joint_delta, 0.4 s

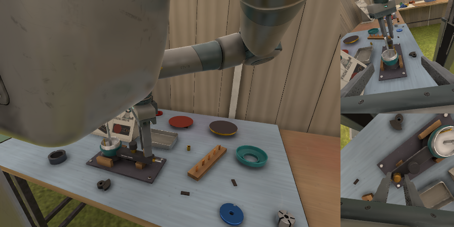R joints 71 5 -111 125 -119 85 -10, 309 38 81, 1 -2 -100, 71 71 0, 32. L joints 56 87 -114 115 163 -43 42, 272 307 129, 0 -91 -41, -100 0 0, 128. Torso joints 869. Base. Camera -105 -228 431, 83 36 -42, 38 -92 -2

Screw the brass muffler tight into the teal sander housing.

R500500500500501500500492 B500500500
